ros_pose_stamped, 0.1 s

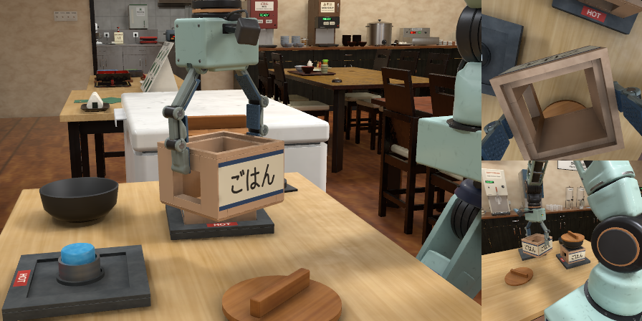R 499 -21 163, -1 0 -100, -94 -35 1, 119. Base. Camera 773 691 332, -38 -90 -22, -92 39 -1
pose: {position: {x: 0.4987, y: -0.0205, z: 0.1633}, orientation: {x: 0.821, y: -0.570, z: -0.003, w: 0.002}}
gripper: {position: 0.1191}
base: {forward: 0.0000, left: 0.0000, turn_left: 0.000}

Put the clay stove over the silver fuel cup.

pose: {position: {x: 0.5285, y: -0.0246, z: 0.1613}, orientation: {x: 0.788, y: -0.616, z: 0.001, w: 0.001}}
gripper: {position: 0.1097}
base: {forward: -0.0001, left: -0.0001, turn_left: 0.000}
